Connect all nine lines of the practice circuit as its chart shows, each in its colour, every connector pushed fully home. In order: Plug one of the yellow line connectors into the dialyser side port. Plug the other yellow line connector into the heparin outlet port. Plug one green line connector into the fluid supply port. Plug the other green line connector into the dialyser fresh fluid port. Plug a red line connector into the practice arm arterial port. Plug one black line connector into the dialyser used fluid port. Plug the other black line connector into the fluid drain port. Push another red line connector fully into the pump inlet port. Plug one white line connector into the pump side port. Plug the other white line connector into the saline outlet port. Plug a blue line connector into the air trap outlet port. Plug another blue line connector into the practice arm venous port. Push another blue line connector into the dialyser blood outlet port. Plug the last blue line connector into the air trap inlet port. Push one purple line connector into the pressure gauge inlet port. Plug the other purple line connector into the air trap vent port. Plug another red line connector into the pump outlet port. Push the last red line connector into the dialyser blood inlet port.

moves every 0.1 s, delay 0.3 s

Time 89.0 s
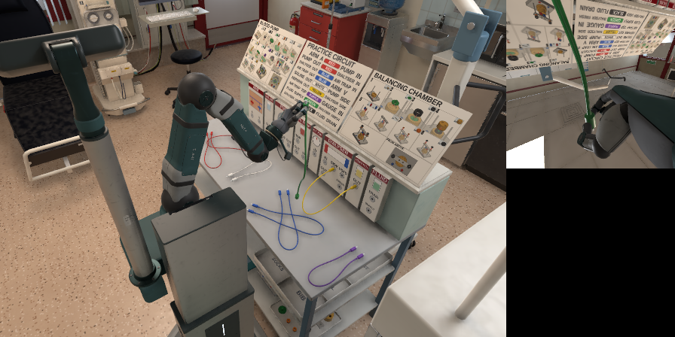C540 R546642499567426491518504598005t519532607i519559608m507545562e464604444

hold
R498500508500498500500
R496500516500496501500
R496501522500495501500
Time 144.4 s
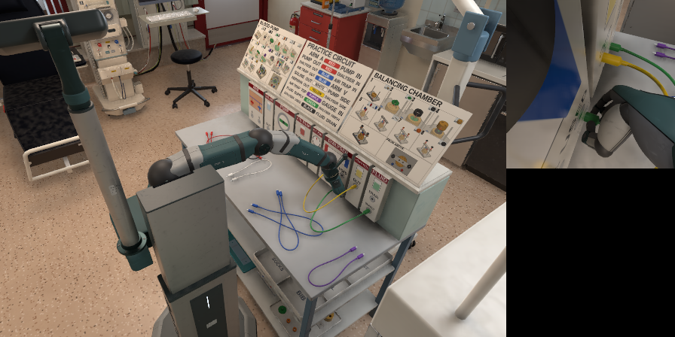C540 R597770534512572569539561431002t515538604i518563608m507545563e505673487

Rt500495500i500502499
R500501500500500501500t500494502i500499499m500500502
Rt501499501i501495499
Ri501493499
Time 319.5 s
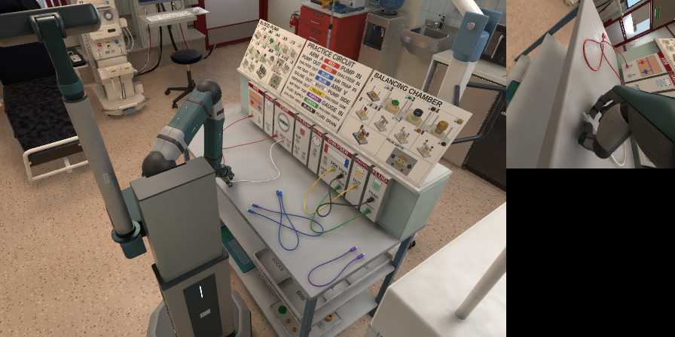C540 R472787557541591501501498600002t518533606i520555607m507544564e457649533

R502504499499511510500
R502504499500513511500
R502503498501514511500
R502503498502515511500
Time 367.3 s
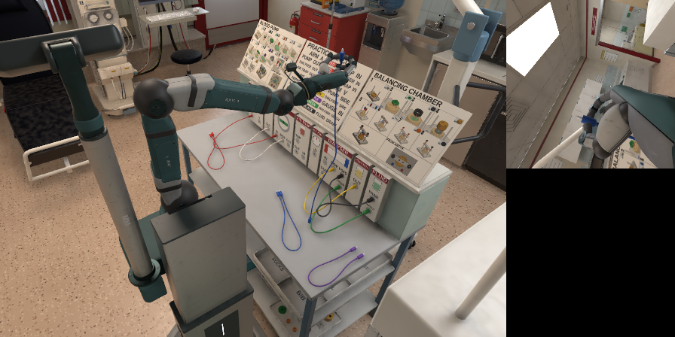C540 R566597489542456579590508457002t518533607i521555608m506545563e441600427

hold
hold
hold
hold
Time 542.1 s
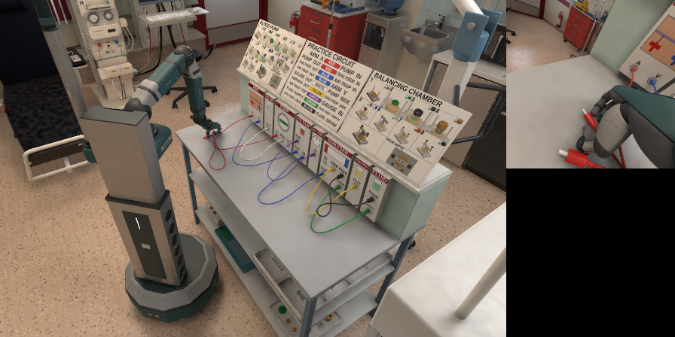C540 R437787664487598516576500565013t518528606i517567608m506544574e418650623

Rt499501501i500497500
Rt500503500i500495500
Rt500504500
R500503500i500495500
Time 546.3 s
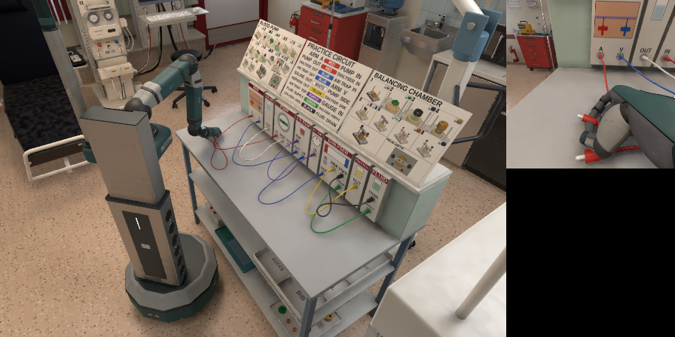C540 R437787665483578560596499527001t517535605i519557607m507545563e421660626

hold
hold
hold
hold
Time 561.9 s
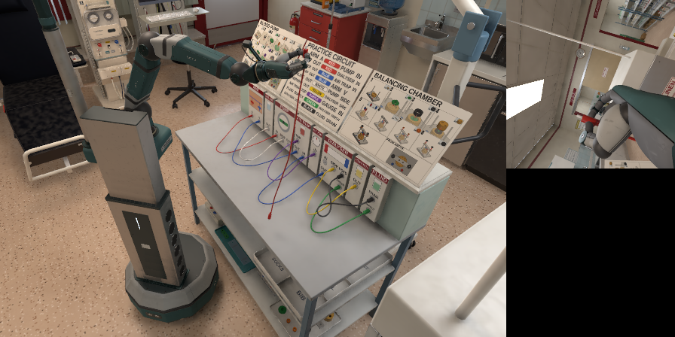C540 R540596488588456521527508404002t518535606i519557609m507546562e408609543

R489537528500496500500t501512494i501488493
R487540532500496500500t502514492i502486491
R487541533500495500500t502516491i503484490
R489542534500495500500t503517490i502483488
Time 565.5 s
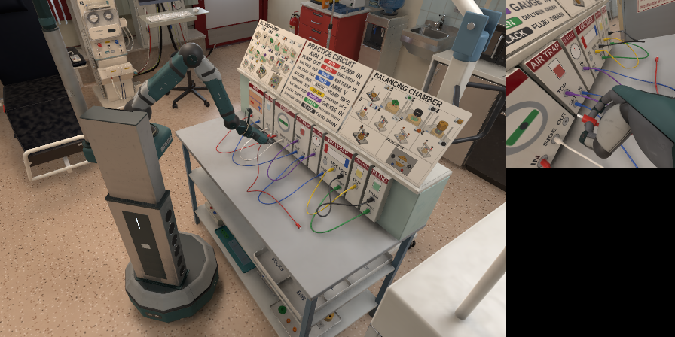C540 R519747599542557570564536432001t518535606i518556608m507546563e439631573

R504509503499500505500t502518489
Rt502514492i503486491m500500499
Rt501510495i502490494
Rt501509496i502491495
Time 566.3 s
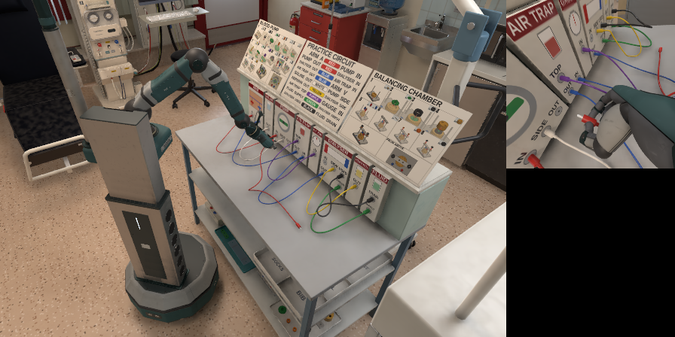C540 R522755601533565569559543431002t517535606i519557608m507546562e442635574

hold
R504505502500500503500
R511513506500501507500
R519522511500502511500
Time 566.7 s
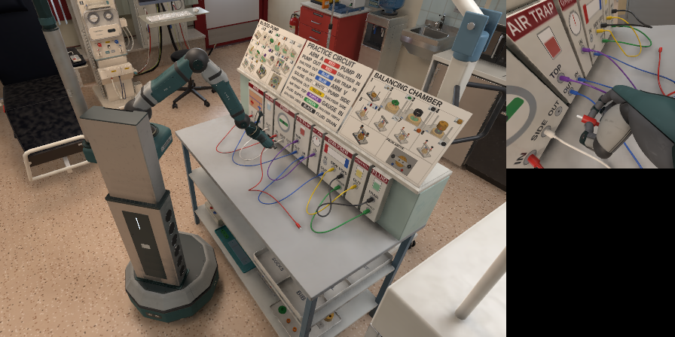C540 R522755601533565569559543431002t517535606i519557608m507546562e442635574

R524528515500503513500
R525527516500503513500t502511494i502489493m500500501
R525521515500502510500t502513493i502487492
R521514512500502507500t503515492i501485491
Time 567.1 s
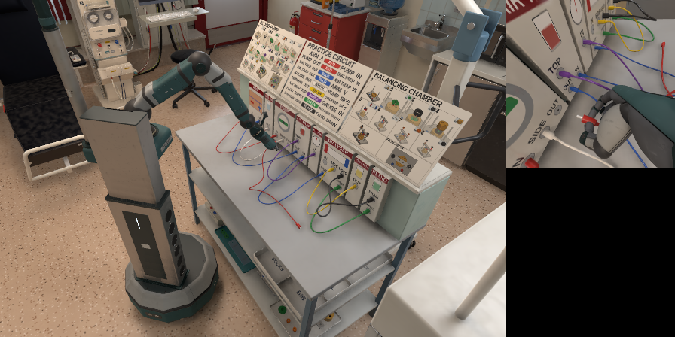C540 R529764606525569568550551430002t517535606i519557608m507546562e447644577

R517510508500501505500t503517490i499484490
R511506505t504519489i503483489
R505502502t503519488i504482488
Rt503518490i503483490
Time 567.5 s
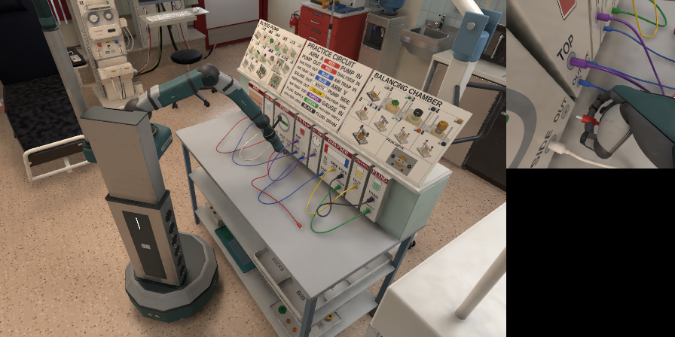C540 R537770611518572567542556428001t517535606i519556608m507546563e452657580

Rt503514493i503487493m500500499
Rt502510495i501491495
Rt502509495
Ri502491495
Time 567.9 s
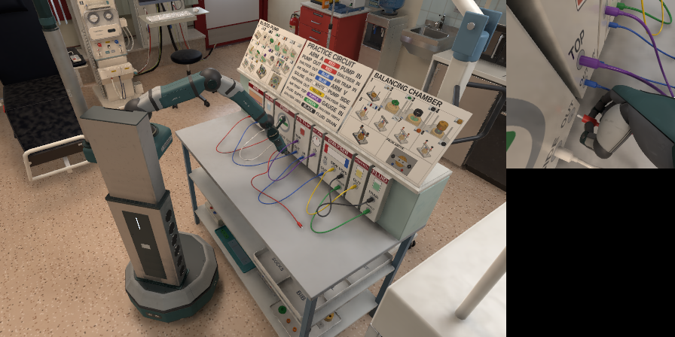C540 R539772612518572567541556428001t517535606i519556608m507546563e453658580

hold
R500500501
R501500503
R502500504
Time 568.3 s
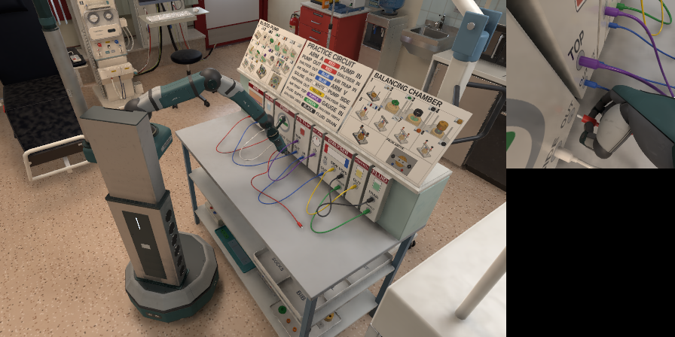C540 R539772612518572567542556428002t518535606i518557608m507546562e453658580

R502501504
R502501503
R503501503
R504501503
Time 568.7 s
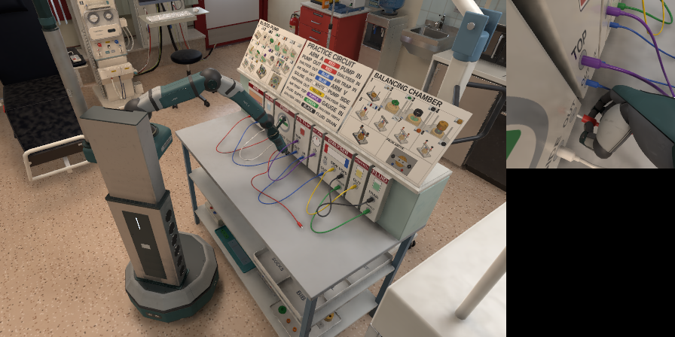C540 R540772613518572567542556428002t518535606i519557609m507546562e453659580

R504500502
hold
R501499501
Rt502511495i502489494m500500501
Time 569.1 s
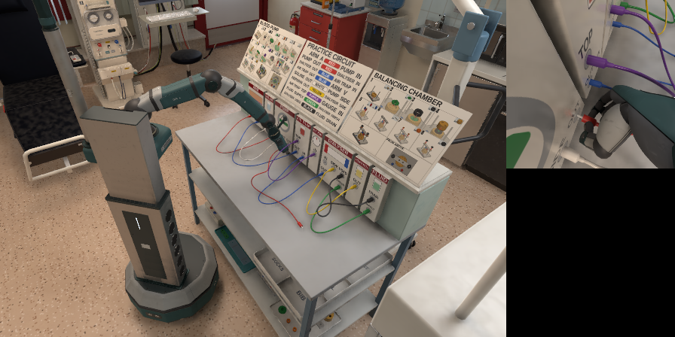C540 R541772614517572567542556429002t518535605i519557609m507546562e453661581

Rt502513493i502487492
Rt502515492i502485491
R501499501t503517490i502483488
R502498501500500500500t503519489i502481487
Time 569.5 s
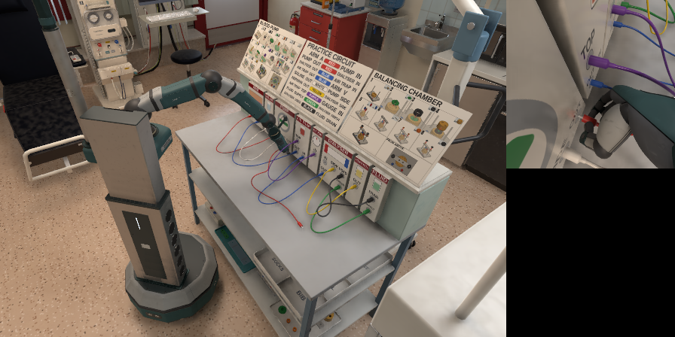C540 R541772614517572567541556429001t517535605i520557609m507546562e453661581

R503496500
R503494499
R504493500i504482488
R505494501
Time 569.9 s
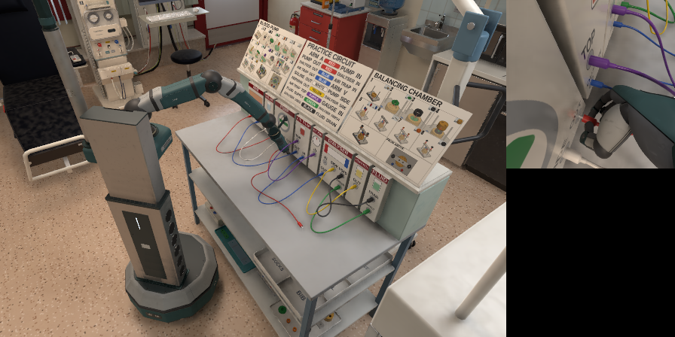C540 R541772614517572567541556429001t517535605i519556608m507546563e453661581

R505495503
R506496504
R507496505
R507496507
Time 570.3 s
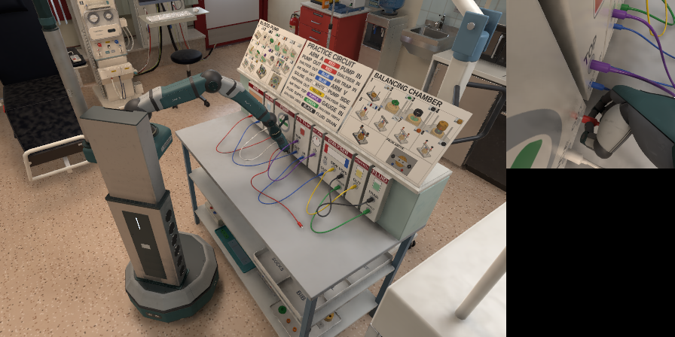C540 R542770614517572567541557428001t517535606i518557609m507546563e453661581

R508496507
hold
hold
hold
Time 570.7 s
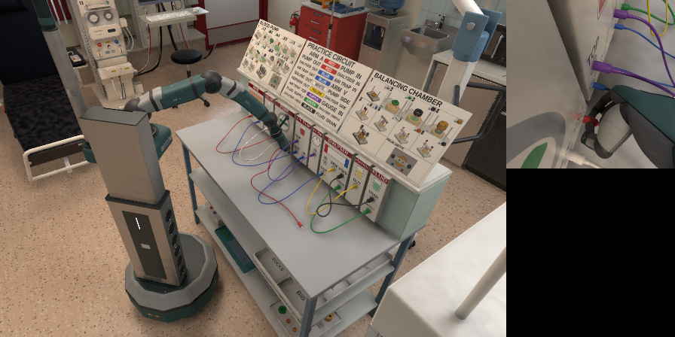C540 R543770615517572567541557428000t516536605i518558609m507546563e454662581

R503496503t504516491i504482488
R502497502500500500500t502507496i502491495
R501497502t500499500i500499500
R500497501t500497500i500502500
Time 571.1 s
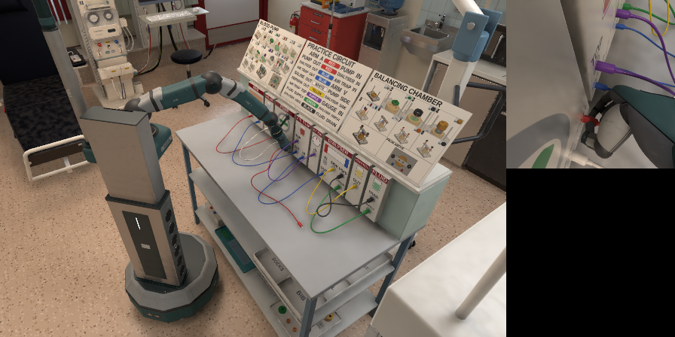C540 R544770615517572567541557428000t516536606i518558609m507546563e454662581

R500498501t500495500i500503500
R499499500t499490501i499509498m500499504
R499500499t500492502i499509498m500499506
Rt501495501i499507498m500500506
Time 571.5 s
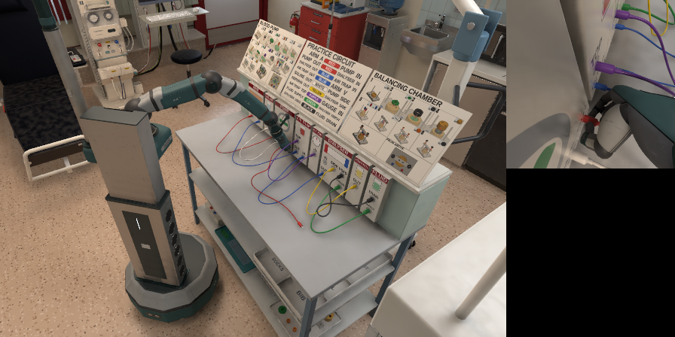C540 R543770616517572567540557428005t516534605i518562610m507546563e454661581

Ri500501500m500500506
R500500499m500499505
R499499498t501500499i500500501m500499505
R496495495500501500500i500498500
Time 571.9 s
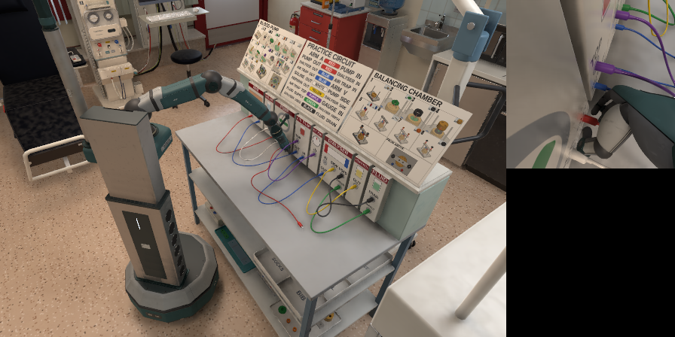C540 R543770615517572567541557428016t517526607i517570608m507545571e454661581

R493490490
R487484485500502500500
R480479481500502500500
R472474478
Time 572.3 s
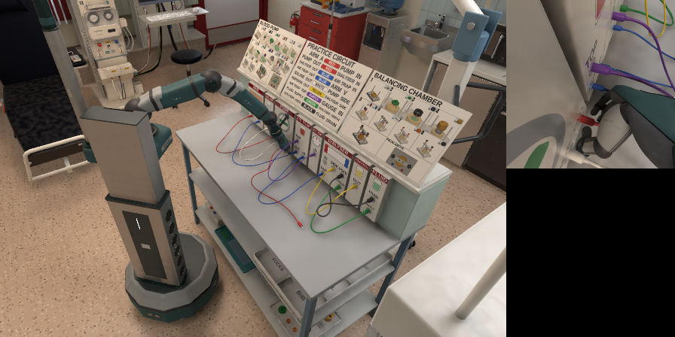C540 R542768613518572567540557428015t517526606i517568608m507544574e453658580

R468472477499499500500
R468474475496495498500
R472478473494489497500
R478483475492486497500
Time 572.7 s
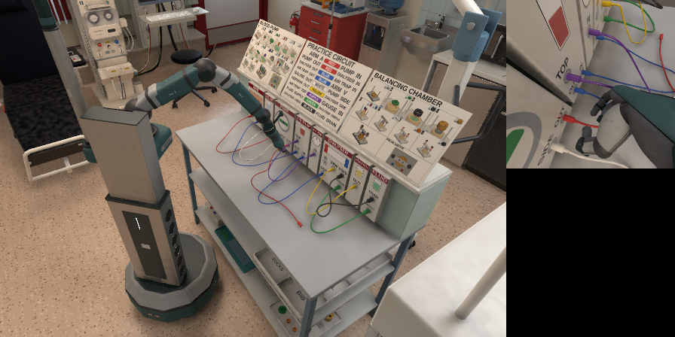C540 R531758604520572566539556427015t518526606i517567608m507544574e446642576

R483488477492485497500
R486491479491485496500
R488493480491485496500
R490494481491485496500
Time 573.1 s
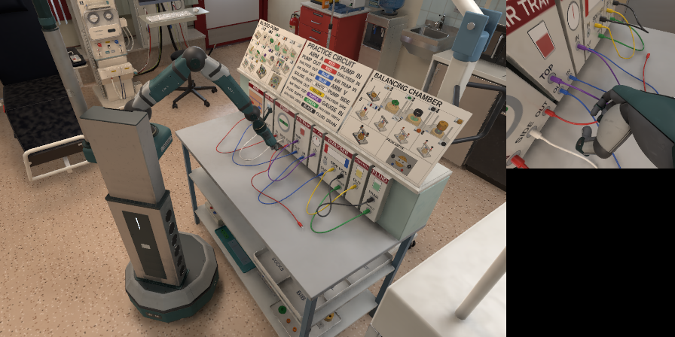C540 R521750593512578561555546430015t518526606i517567608m507544574e439631570

R491494482491486496500
R491494481491486497500
R491493479490486497500
R490494479490486497500
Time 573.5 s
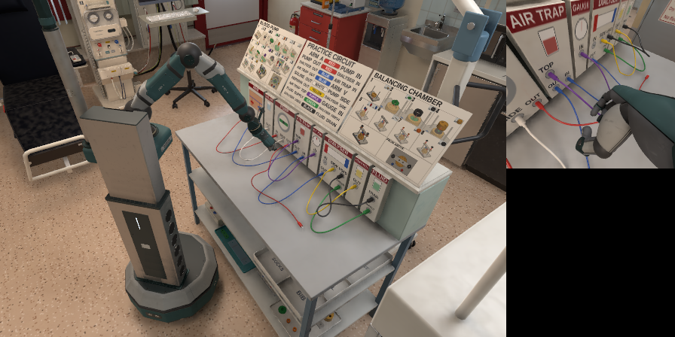C540 R516748584505585552572533439015t518526606i517567608m507544574e436626566

R490495481490486496500
R490495482490486497500
R490494482490486497500
R489494481489486497500
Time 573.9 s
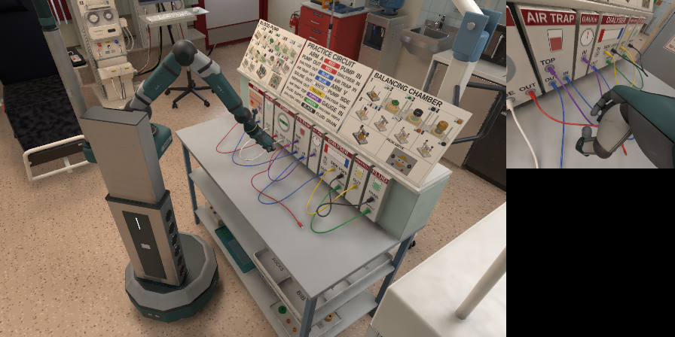C540 R512745575500592540585521452015t518526606i517567608m507544574e432622562

R490494482489486497500
R490495483490487498500
R491496484491489498500
R494497489494493499500
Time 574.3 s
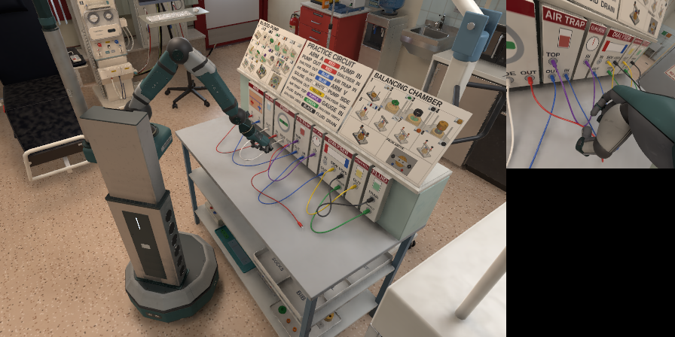C540 R506743566498597522595509470015t518526606i517567608m507544574e428619559

hold
hold
hold
R500500500 B500500502
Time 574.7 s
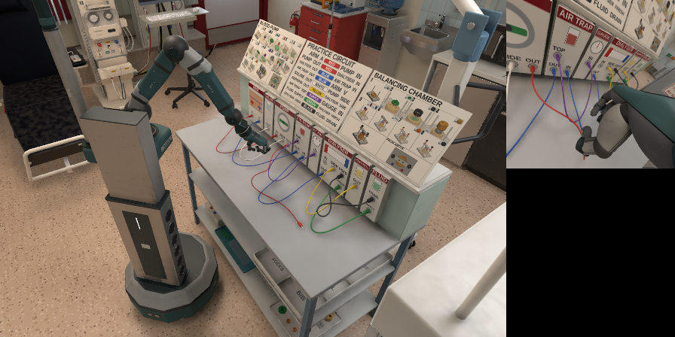C540 R504742562498599515597506478015t518526606i517567608m507544574e426617558

B499500508
B497500519
B495500530
R500500501 B493500539
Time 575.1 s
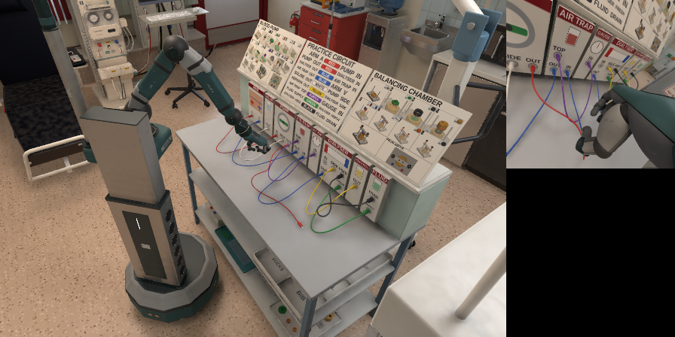C540 R504742563497599515597506479015t518526606i517567608m507544574e426617558

B492500547
B491500556
B490499563
B489499570
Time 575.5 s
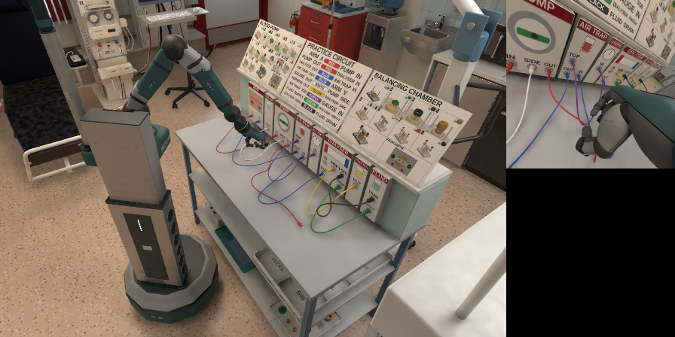C540 R501742575496599515599506489015t518526606i517567608m507544574e424617561

B488499574
R500500501 B487499577
B487499580
B487499582
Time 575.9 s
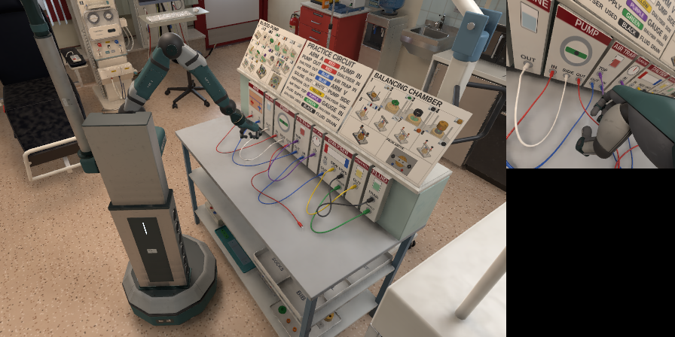C540 R491742596493599514599506510015t518526606i517567608m507544574e418617567

B487499582
B487499580
B487499578
B488499575
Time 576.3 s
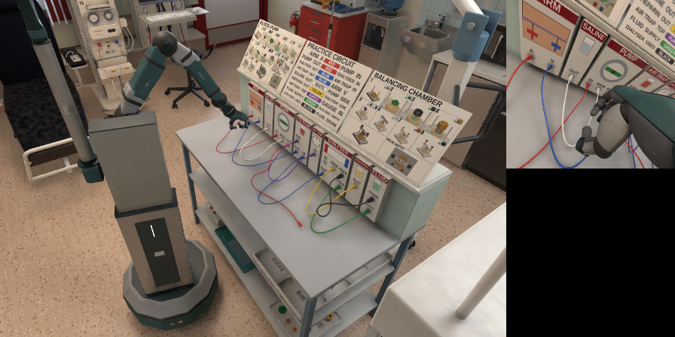C540 R472742620489599511593506536015t518526606i517567608m507544574e411617572

B489499570
B490499564
B491499556
B492499548
